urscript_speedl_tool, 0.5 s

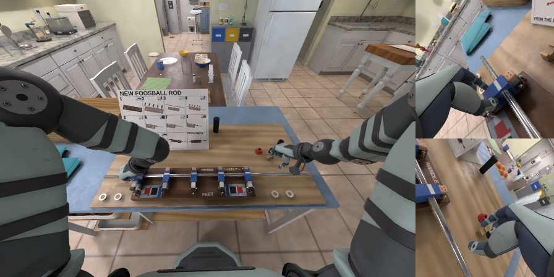R 279 479 314, 0 100 -1, -37 1 93, 22, tips 12 15 104, 12 63 105, 5 36 62, -8 34 55. L -282 506 257, -4 100 2, 100 4 4, 9, tips 13 -25 104, 13 -55 105, 5 -38 53, -9 -36 47. Base. Camera 1413, 0 74 68, 100 0 0

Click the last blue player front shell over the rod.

speedl(in_tool([0.000, 0.000, 0.000, 0.00, 0.00, 0.00]), a=5) # right
rq_move(186) # right
set_thumb([0.000, 0.000, 0.000]) # right
set_index([0.000, 0.000, 0.000]) # right
set_middle([0.000, 0.000, 0.000]) # right
set_ring([0.000, 0.000, 0.000]) # right
speedl(in_tool([-0.003, 0.003, 0.021, 0.01, 0.01, -0.01]), a=5) # left
rq_move(255) # left
set_thumb([0.000, 0.000, 0.000]) # left
set_index([0.000, 0.000, 0.000]) # left
set_middle([0.000, 0.000, 0.000]) # left
set_ring([0.000, 0.000, 0.000]) # left
set_base([0.000, 0.000, 0.000])
